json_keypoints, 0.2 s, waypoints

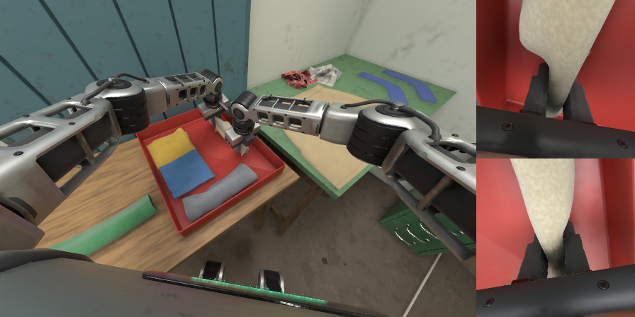R 514 55 826, 16 6 -99, 68 -73 6, 17. L 651 183 827, 24 7 -97, -68 72 -11, 16. Base. Head 8 52. Camera 114 10 1278, 61 9 -79, 14 -99 0
{"right": {"points": [495.0, 48.0, 944.4, 501.7, 68.7, 825.0, 526.6, 41.8, 827.4]}, "left": {"points": [622.1, 173.9, 942.8, 638.8, 195.6, 824.6, 663.0, 169.9, 828.7]}, "base": [0.0, 0.0, 0.000], "head": [0.139, 0.908]}

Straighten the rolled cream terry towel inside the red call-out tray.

{"right": {"points": [495.0, 48.0, 944.4, 503.2, 67.1, 825.1, 525.1, 43.5, 827.2]}, "left": {"points": [621.8, 173.9, 941.7, 640.1, 194.1, 823.8, 661.5, 171.5, 827.4]}}
